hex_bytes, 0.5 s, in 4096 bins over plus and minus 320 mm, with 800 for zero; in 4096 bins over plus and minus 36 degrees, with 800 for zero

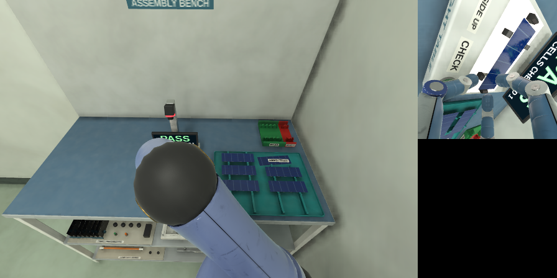R -125 640 472, 1 82 58, 1 -58 82, 29, tips 0 -23 146, 19 11 146, -19 11 146. Base. Head 0 46. Camera 735, 0 72 70, 100 0 0

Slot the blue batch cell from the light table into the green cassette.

898850843800800800CD3800800800800800800800800800800800800800800
